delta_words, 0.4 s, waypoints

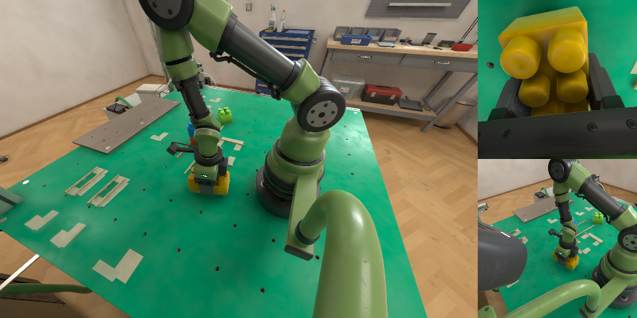R -85 376 285, -10 99 1, 10 0 100, 55. Camera 409, 0 71 71, 100 0 0

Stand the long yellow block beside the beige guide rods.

R down 12 tipaway 0 close 10
